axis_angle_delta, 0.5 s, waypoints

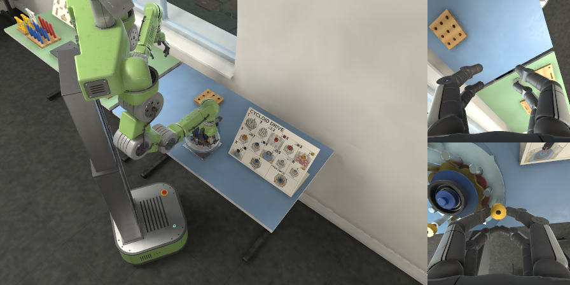R 396 -8 140, -1 0 -100, 42 -91 0, 20, tips 18 -18 146, 18 18 146, -18 6 142, -18 -4 142. L 281 519 350, 1 0 -100, -100 6 -1, 56, tips 19 36 146, 18 -36 146, -18 -36 146, -18 36 146. Base. Camera 17 -1002 1462, 24 58 -78, 94 -34 4

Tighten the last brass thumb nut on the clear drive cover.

right position: 0.2 1.9 0.1; rotation: 0.00 0.00 -1.00 66.6; gripper: 0.5; thumb: 0.0 2.0 -0.8; index: 0.0 -2.7 -1.2; middle: 0.0 -1.4 -0.7; ring: 0.0 1.4 -0.7
left position: 0.0 0.0 0.0; rotation: -0.47 0.26 -0.85 0.5; gripper: 5.6; thumb: 0.0 0.0 0.0; index: 0.0 0.0 0.0; middle: 0.0 0.0 0.0; ring: 0.0 0.0 0.0
base: 0.0 0.0 0.0
